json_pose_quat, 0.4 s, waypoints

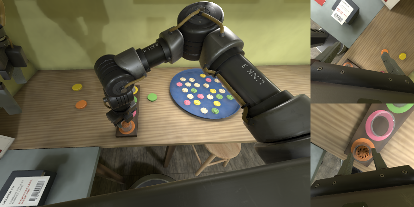R 413 86 73, 13 11 -98, 64 -77 0, 48. L 383 305 327, -11 28 -95, 93 36 0, 110. Base. Head -9 52. Camera 125 -11 544, 61 -9 -78, -15 -99 0
{"right": {"position": [0.413, 0.086, 0.073], "rotation": [0.030, -0.937, -0.338, -0.082], "gripper": 0.048}, "left": {"position": [0.383, 0.305, 0.327], "rotation": [0.125, -0.557, -0.816, -0.083], "gripper": 0.110}, "base": [0.000, 0.000, 0.000], "head": [-0.151, 0.900]}

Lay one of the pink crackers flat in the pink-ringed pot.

{"right": {"position": [0.460, -0.058, 0.086], "rotation": [0.006, -0.987, -0.156, -0.049]}, "base": [0.000, 0.000, -0.001]}
